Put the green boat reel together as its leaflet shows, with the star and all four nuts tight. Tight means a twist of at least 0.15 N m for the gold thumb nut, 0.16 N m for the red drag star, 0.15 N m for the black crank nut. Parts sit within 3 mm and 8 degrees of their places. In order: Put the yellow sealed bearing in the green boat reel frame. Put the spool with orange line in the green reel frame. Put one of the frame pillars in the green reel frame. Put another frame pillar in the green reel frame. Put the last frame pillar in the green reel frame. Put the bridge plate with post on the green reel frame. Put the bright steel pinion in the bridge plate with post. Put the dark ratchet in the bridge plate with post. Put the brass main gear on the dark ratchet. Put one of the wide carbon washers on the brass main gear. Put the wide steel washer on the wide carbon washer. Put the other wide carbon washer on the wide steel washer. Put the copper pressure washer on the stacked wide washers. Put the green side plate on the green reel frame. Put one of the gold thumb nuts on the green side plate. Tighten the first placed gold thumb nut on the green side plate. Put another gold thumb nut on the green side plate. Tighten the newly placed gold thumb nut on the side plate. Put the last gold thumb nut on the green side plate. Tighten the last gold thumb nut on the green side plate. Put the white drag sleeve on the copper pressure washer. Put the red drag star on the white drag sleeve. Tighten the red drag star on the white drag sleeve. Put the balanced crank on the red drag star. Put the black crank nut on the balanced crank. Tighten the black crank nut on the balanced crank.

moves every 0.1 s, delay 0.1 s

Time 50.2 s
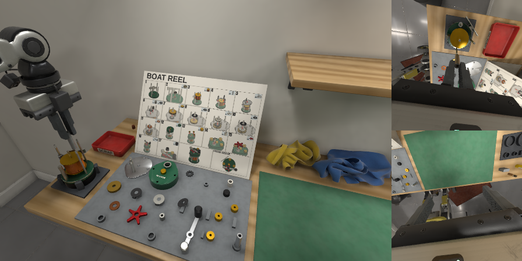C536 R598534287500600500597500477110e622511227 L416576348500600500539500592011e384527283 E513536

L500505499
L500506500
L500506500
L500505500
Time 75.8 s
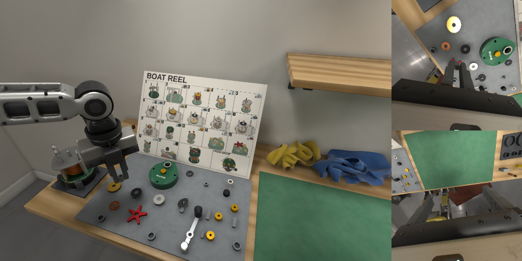C536 R598534287500600500597500477110e622511227 L452597329501600500586499551013e391529292 E513536

L459479521500509501500
L459478521500509500500
L459479521500509500500
L459479521501509501500
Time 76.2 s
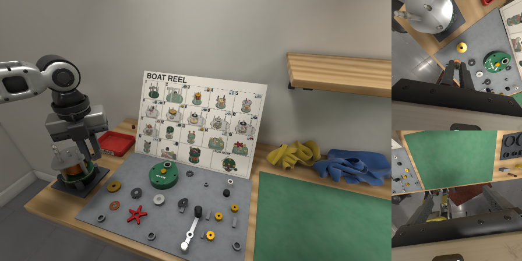C536 R598534287500600500597500477110e622511227 L433587339501600500592500540013e385528285 E513536

L460478520501509501500e498494496
L461480519500509501500
L464490518500508501500
L470502515500506500500
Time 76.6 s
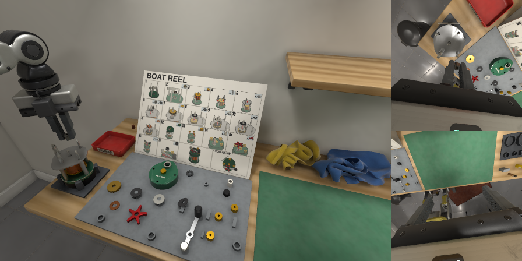C536 R598534287500600500597500477110e622511227 L413577349500600500597500525013e383527283 E513536

L483515509500504500500
L495524503
L500526500
L500522500
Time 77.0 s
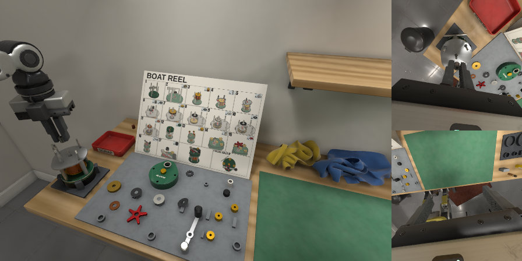C536 R598534287500600500597500477110e622511227 L407584352500600500598500520013e384528284 E513536

L500513500
hold
L500500500
hold
hold
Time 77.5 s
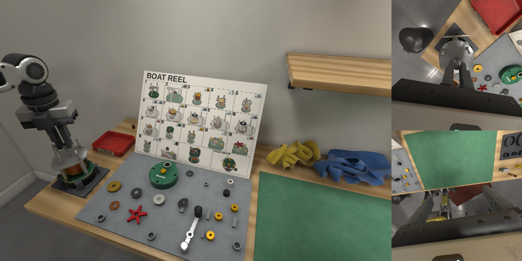C536 R598534287500600500597500477110e622511227 L407589352500600500598500520013e383530284 E513536

L500502500
L499505500
L499506500
L499506500
L500505500
